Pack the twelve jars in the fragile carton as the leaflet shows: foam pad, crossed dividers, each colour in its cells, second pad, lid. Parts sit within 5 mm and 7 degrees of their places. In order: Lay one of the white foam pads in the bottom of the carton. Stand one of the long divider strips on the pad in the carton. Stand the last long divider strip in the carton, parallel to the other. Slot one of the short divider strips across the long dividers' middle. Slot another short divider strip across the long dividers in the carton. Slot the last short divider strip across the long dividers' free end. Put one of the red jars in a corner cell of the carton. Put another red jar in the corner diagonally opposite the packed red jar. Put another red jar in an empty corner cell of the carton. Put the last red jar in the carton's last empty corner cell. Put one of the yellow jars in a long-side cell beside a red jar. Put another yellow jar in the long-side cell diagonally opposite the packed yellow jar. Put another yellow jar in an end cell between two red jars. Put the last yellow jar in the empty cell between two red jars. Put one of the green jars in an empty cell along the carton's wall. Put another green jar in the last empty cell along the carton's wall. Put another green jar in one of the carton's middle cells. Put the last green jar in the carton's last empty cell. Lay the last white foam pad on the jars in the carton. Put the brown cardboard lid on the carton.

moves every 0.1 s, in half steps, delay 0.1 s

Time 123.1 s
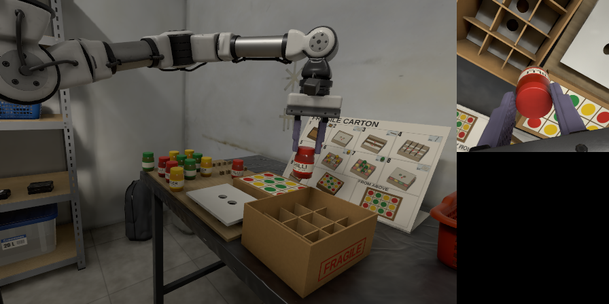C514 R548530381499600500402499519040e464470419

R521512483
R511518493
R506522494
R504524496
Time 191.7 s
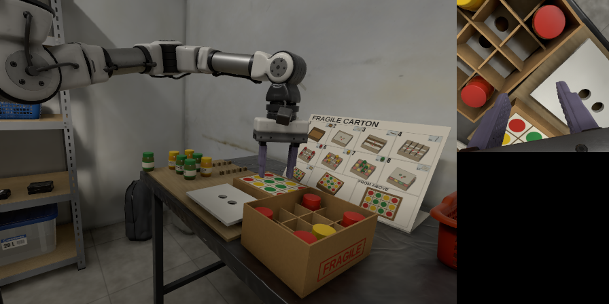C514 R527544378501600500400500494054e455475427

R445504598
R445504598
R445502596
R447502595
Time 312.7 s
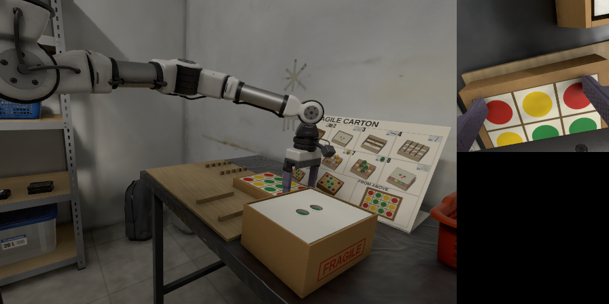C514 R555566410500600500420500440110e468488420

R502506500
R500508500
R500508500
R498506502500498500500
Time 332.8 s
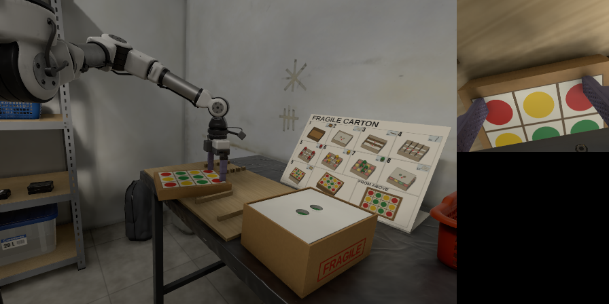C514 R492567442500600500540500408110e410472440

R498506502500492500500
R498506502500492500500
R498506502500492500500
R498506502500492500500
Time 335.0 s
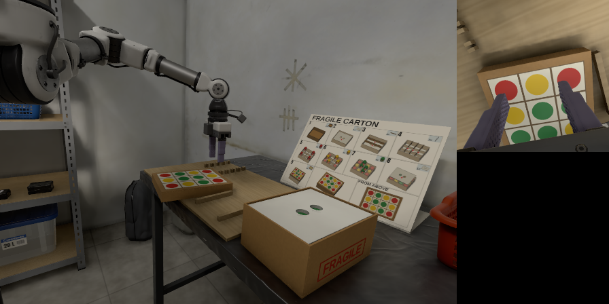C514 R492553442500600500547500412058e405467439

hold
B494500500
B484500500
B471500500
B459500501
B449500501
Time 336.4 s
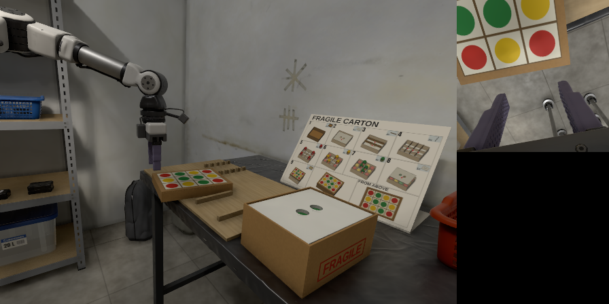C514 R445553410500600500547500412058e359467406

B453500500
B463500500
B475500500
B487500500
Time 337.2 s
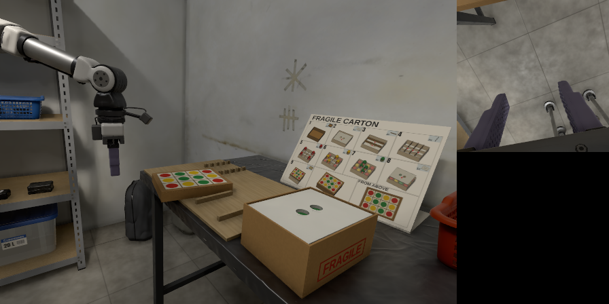C514 R426553397500600500547500412058e340467393

hold
hold
hold
R500502500
R504506498498498496500
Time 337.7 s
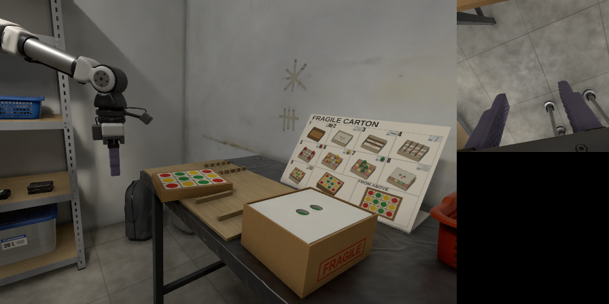C514 R426553397500600500547500412058e340467393

R510516499495496492500
R516526497493492485500e490516505
R522536496489488479500e486518505
R528540494488486473500e480526507
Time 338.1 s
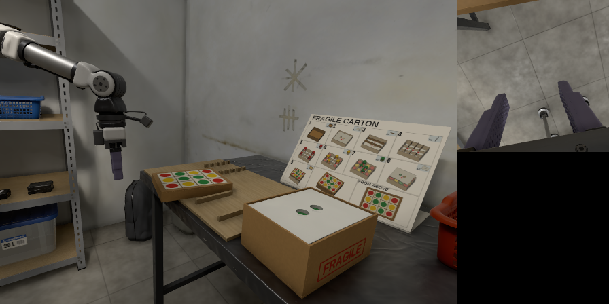C514 R428557397507600497550493414058e339469393

R532546494484482467500e473538508
R538546495483478463500e469542508
R540546495481474459500e466548506
R544542497479472454500e464552506
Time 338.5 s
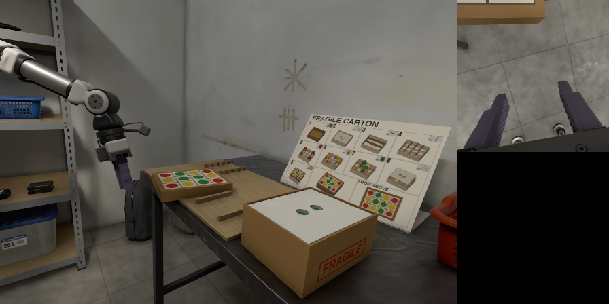C514 R436566395531594489557472423058e334476395

R544536501477468450500e460556503
R542528507477464448500e458558501
R535522510477460448500e454564497
R531514518478460446500e456564495
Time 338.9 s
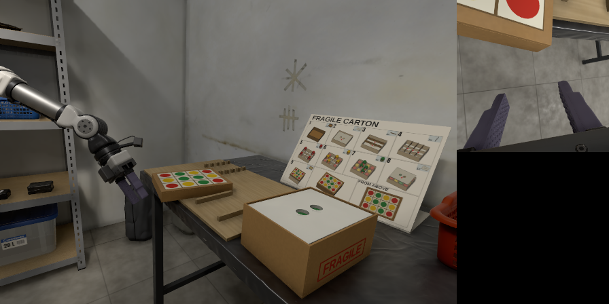C514 R444573396563577486558442443058e327487396

R522508524478458446500
R512498531478456446500
R502498532479456450500
R492494536481456453500e465560484
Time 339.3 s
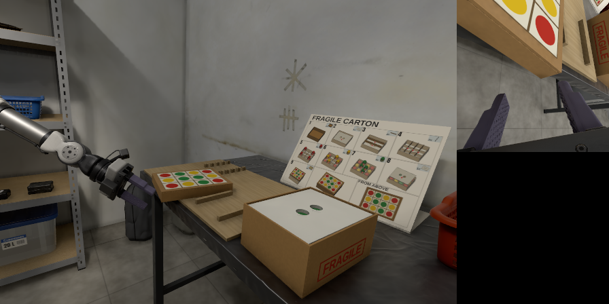C514 R448574401588547500545416470058e319500394

R484492535483458455500e469556484
R474492534485460457500e469556482
R470492534487464461500e475548482
R468492530488466465500e479542483
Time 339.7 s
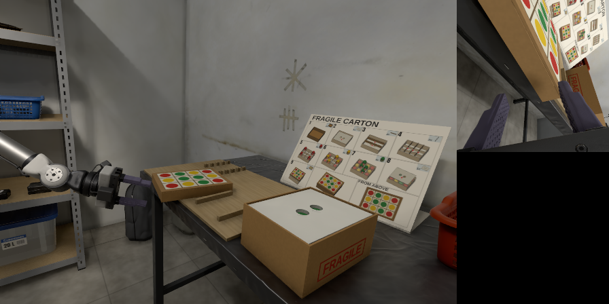C514 R444572408595520522523403490058e313511391

R466496526490470471500e483538483
R469496520494476478500e485532485
R473496516495482482500e489524489
R481498511497486486500
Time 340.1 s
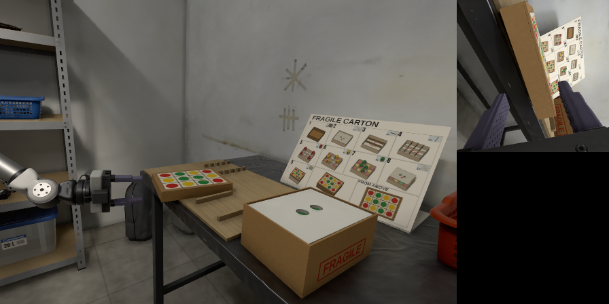C514 R438571413592504539505400499058e309518387

R489500507
R496500504498496498500
hold
hold
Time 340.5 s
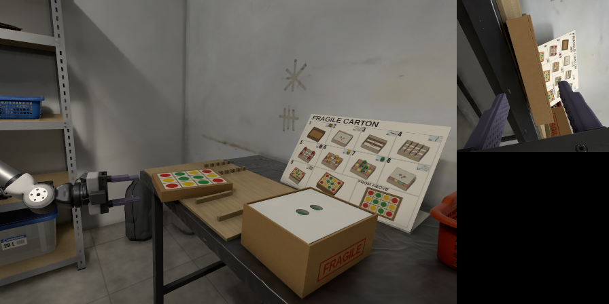C514 R436571414590500544500400501058e307521386

R504500500
R508500503
R514500507
R519500511
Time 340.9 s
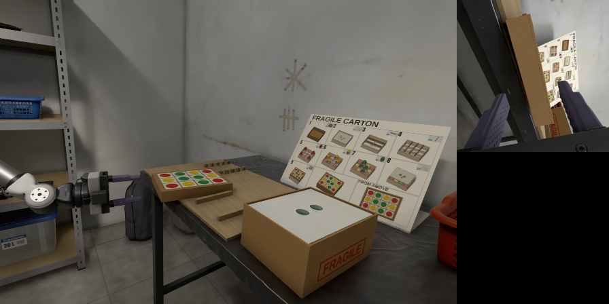C514 R437571414590500544500400501058e308521386

R523498512e525500510
R527498512
R525498512
R525500510
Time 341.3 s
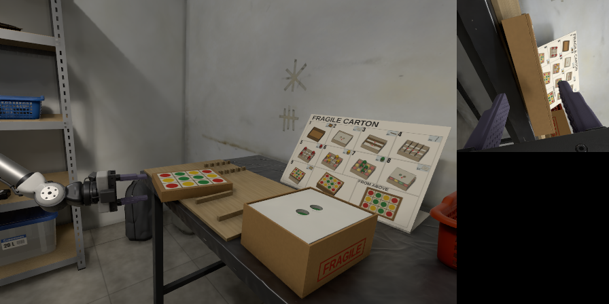C514 R441571417590500544500400500058e312521388

R519500509502500500500
R515500509
R512500505
R510500503
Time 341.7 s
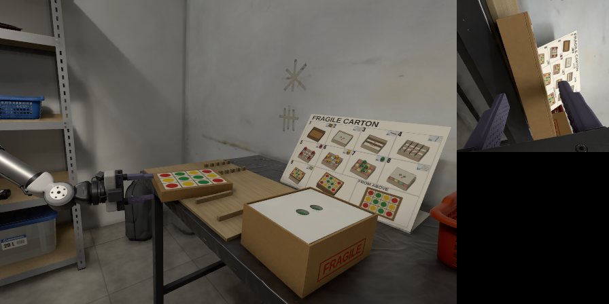C514 R445571419590500544500400500058e316522389

R510502503
R508500505
R508500503
R506500502
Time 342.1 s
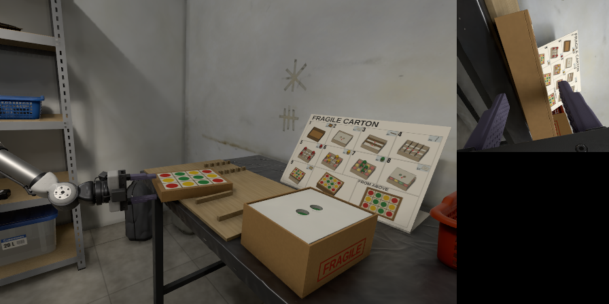C514 R447571419590500544500400500058e318523389

hold
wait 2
R502498500
hold
hold
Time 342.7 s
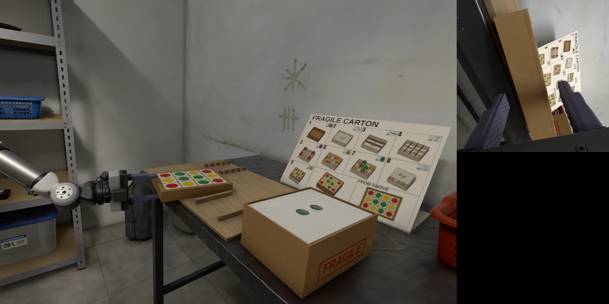C514 R448571420590500544500400500058e318523389

R502500502
hold
hold
hold
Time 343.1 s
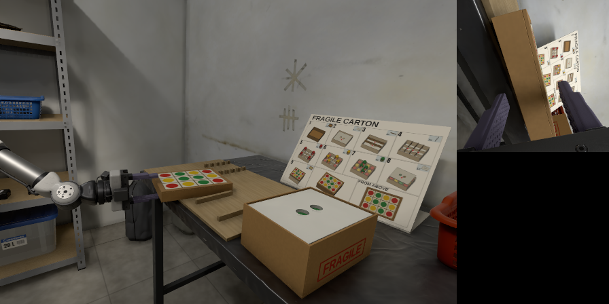C514 R448571420590500544500400500058e319523390

R498500500500500500460
R498500500500500500460
R500500500500500500460
R500500500500500500460
R500500500500500500464
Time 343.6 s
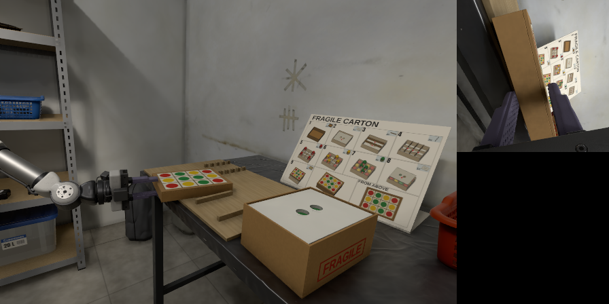C514 R448571420590500544500400500031e318523390

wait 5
R500498498
R500496498
R500492500
R500490502
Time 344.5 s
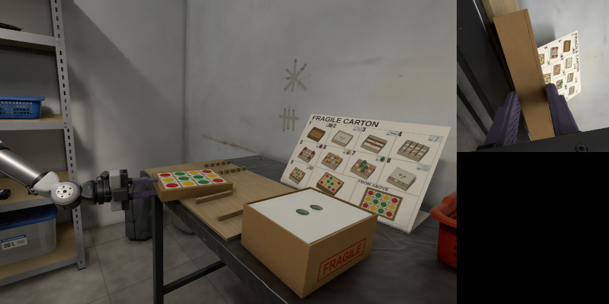C514 R448570420590500544500400500031e318523390

R500488500
R500488500
R500488500
R500488500
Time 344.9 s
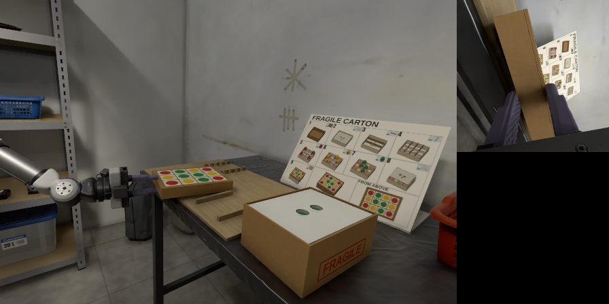C514 R448568420590500544500400500031e318522390

R502488500
R502488500
hold
R500494498
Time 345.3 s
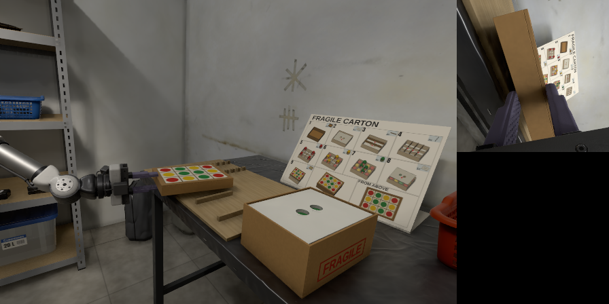C514 R448566420590500544500400500031e317520390

Re504494502
R500498500
hold
hold
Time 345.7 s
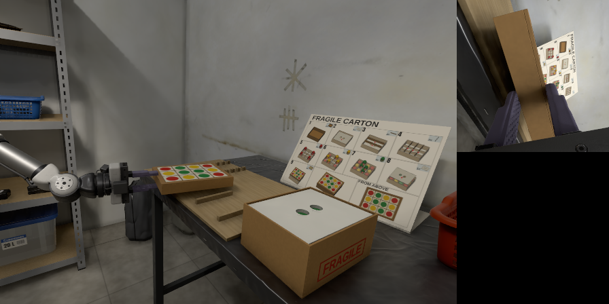C514 R448565420590500544500400500031e318519391

hold
R500496500
R500490498
R500480498
R502472498
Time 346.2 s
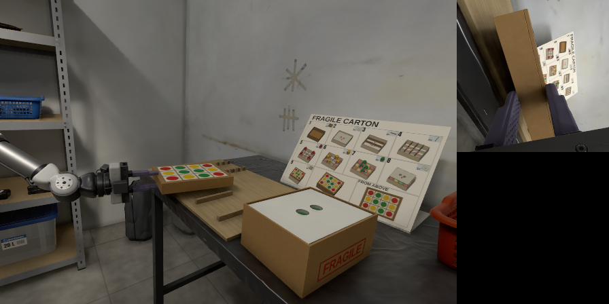C514 R448565419590500544500400500031e318519391

R504464496
R506462494
R508460495
R511462493
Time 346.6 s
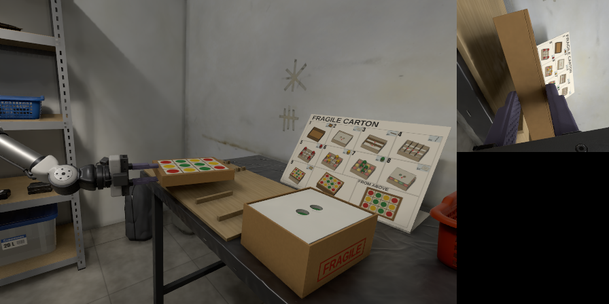C514 R449558419590500544500400500031e317515391

R513466489e511474509
R515472483
R522476475500498498500
R530478468
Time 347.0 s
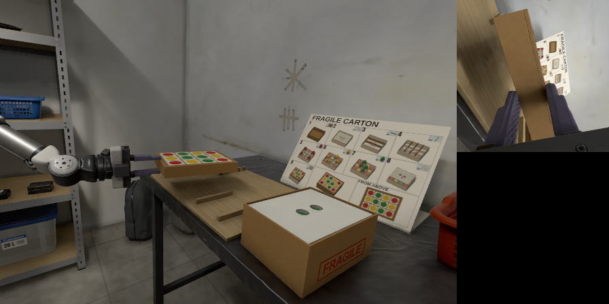C514 R451551417590500544500400500031e318510393

R539482459500498500500
R545484453500498500500e551492512
R548486449500498500500
R548486447500498500500
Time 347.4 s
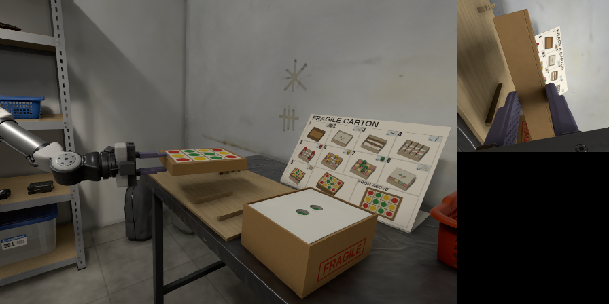C514 R459548409589500546500400500031e326508395

R548486447500498500500
R550486447500498500500
R550488447500498500500e564504500
R550488447500496500500
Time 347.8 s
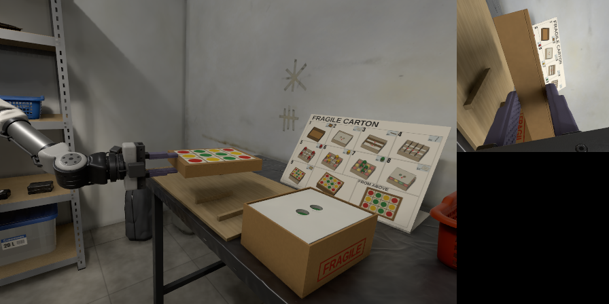C514 R468545399588500547500400500031e337509396

R550486447
R550488447e567510495
R548488449500498498500
R548488449
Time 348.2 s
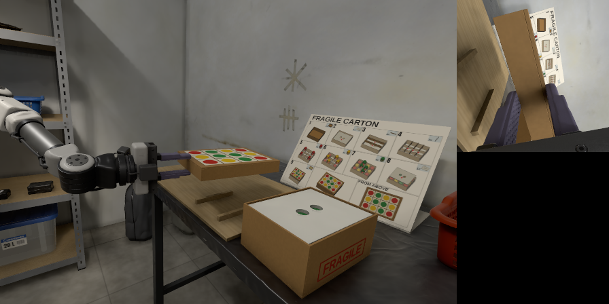C514 R479542388587500549500400500031e350510396

R549490451500498500500e565508486
R549492451500498502500
R549492451
R548494449498498502500
